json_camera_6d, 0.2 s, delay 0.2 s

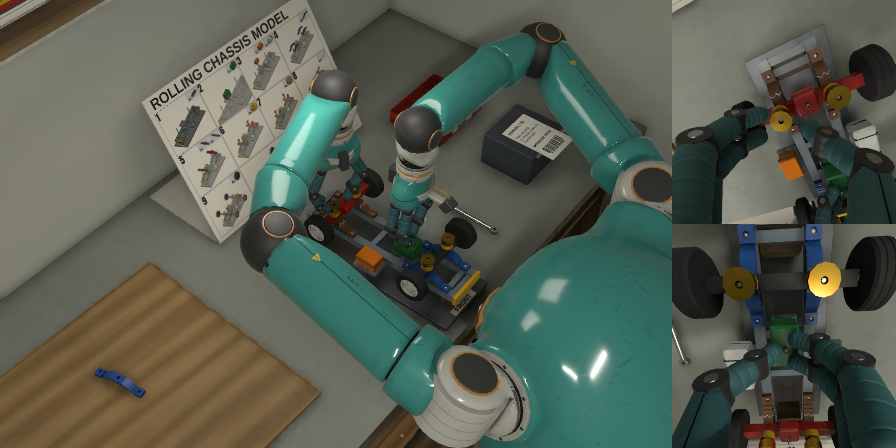R 126 13 1611, 1 67 74, -62 59 -52, 5, tips 0 -11 145, 12 12 147, -12 11 146. L -1 -47 1640, 1 67 74, 91 -32 27, 29, tips 0 24 145, 12 -23 147, -12 -22 147. Base. Camera 1315, -1 -67 -74
{"right": {"position": [0.126, 0.013, 1.611], "rotation": [0.785, 0.457, -0.418, -0.620, 0.585, -0.523], "gripper": 0.005, "thumb": [0.000, -0.011, 0.145], "index": [0.012, 0.012, 0.147], "middle": [-0.012, 0.011, 0.146]}, "left": {"position": [-0.001, -0.047, 1.640], "rotation": [-0.418, -0.670, 0.613, 0.908, -0.316, 0.274], "gripper": 0.029, "thumb": [0.000, 0.024, 0.145], "index": [0.012, -0.023, 0.147], "middle": [-0.012, -0.022, 0.147]}, "base": [0.000, 0.000, 0.000]}

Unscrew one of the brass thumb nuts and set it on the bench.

{"right": {"position": [0.127, 0.021, 1.620], "rotation": [0.785, 0.453, -0.422, -0.619, 0.585, -0.524], "gripper": 0.010, "thumb": [0.000, -0.016, 0.147], "index": [0.012, 0.013, 0.149], "middle": [-0.012, 0.010, 0.147]}, "left": {"position": [-0.002, -0.046, 1.640], "rotation": [0.463, -0.662, 0.589, 0.887, 0.337, -0.316], "gripper": 0.029, "thumb": [0.000, 0.024, 0.145], "index": [0.012, -0.022, 0.146], "middle": [-0.012, -0.023, 0.147]}, "base": [0.000, 0.000, 0.000]}
